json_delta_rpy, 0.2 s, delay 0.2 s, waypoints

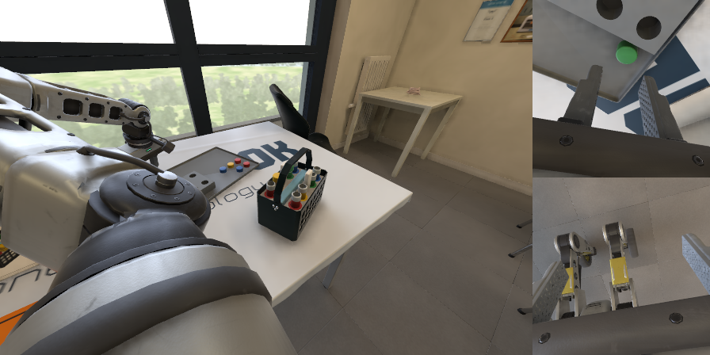R 351 -198 1047, 0 0 -100, 0 -100 0, 110. L 15 693 857, -13 22 -97, -80 -60 -3, 36. Base. Head 58 36. Camera 86 74 1192, 43 69 -59, 85 -53 0

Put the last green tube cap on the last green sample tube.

{"right": {"position": {"x": 0.0, "y": -0.1, "z": -0.1}}, "left": {"position": {"x": -14.5, "y": 13.5, "z": -25.3}, "rotation": {"roll": 2.0, "pitch": 2.8, "yaw": -4.3}}, "base": {"forward": -0.7, "left": 0.0, "turn_left": 0.0}, "head": {"pan": -0.1, "tilt": 0.0}}
